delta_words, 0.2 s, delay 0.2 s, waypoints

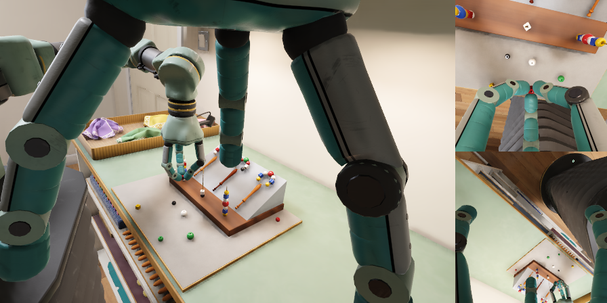R -3 88 116, 0 100 0, -79 0 62, 142, tips 0 -82 147, 71 41 147, -71 41 147. L -87 316 561, 0 100 0, 98 0 -19, 7, tips 0 11 146, 9 -5 146, -10 -6 145. Base. Camera 448, 3 41 91, 100 -7 0

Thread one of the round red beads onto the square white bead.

R right 0 cw 1 L right 41 up 13 away 54 ccw 2 close 7t500499499i498501499m502501499 B500500500
